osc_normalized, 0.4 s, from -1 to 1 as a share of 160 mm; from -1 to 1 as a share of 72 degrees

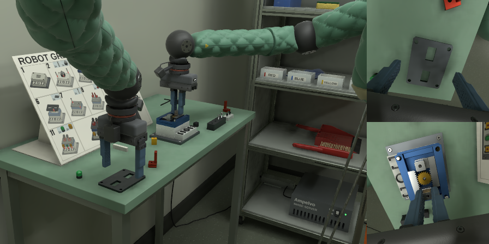R 677 203 879, 0 0 -100, 92 40 0, 14. L 473 516 838, 0 0 -100, -94 -35 0, 90. Base. Camera -243 906 1224, 74 -59 -32, -61 -79 4

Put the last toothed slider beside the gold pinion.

[0.000, 0.000, -0.019, 0.000, 0.000, 0.000, 0.99, 0.000, 0.000, 0.000, 0.000, 0.000, 0.000, -0.64, 0.000, 0.000, 0.000]
